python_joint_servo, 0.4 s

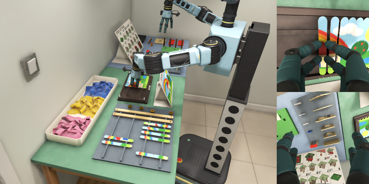R joints 90 48 -65 91 -89 115 134, 495 -253 321, 0 0 -100, 0 100 0, 112, tips 19 -66 131, 19 66 131, -19 66 131, -19 -66 131. L joints 81 43 -102 94 -101 61 -17, 520 165 46, 16 -13 -98, 33 -93 17, 4, tips 19 11 129, 19 -10 129, -19 -10 129, -19 10 130. Torso joints 713. Base. Camera -69 1231 798, 39 -74 -56, -88 -48 2
right.servo_j([1.571, 0.836, -1.131, 1.595, -1.560, 2.009, 2.333])
right.gripper.move(0.112)
right.move_thumb(0.019, -0.066, 0.131)
right.move_index(0.019, 0.066, 0.131)
right.move_middle(-0.019, 0.066, 0.131)
right.move_ring(-0.019, -0.066, 0.131)
left.servo_j([1.414, 0.759, -1.788, 1.638, -1.768, 1.057, -0.288])
left.gripper.move(0.004)
left.move_thumb(0.019, 0.011, 0.129)
left.move_index(0.019, -0.010, 0.129)
left.move_middle(-0.019, -0.010, 0.129)
left.move_ring(-0.019, 0.010, 0.130)
torso.move(0.713)
base.move(0.000, 0.000, 0.000)

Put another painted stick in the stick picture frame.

right.servo_j([1.571, 0.834, -1.132, 1.593, -1.561, 2.009, 2.332])
left.servo_j([1.380, 0.774, -1.757, 1.584, -1.670, 1.024, -0.404])
left.gripper.move(0.015)
left.move_thumb(0.019, 0.016, 0.132)
left.move_index(0.019, -0.016, 0.132)
left.move_middle(-0.019, -0.015, 0.131)
left.move_ring(-0.019, 0.016, 0.132)
